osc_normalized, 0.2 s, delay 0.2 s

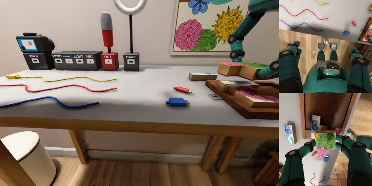R 387 -240 859, 0 0 -100, -100 -9 0, 46, tips 0 -32 145, 12 32 146, -12 32 146. L 368 49 1020, 0 0 -100, 0 -100 0, 126, tips 0 75 145, 12 -74 147, -12 -74 147. Base. Camera 183 -6 908, 89 -6 -45, -7 -100 0

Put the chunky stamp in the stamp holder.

[-0.066, -0.104, -0.010, 0.001, -0.002, -0.122, 0.50, 0.000, 0.000, 0.000, 0.000, 0.000, 0.000, 0.000, 0.000, 0.000, 0.000, 0.000, 0.000, 0.000, 0.000, 0.000, -1.00, 0.000, 0.000, 0.000, 0.000, 0.000, 0.000, 0.000, 0.000, 0.000, 0.000, 0.000, 0.000]
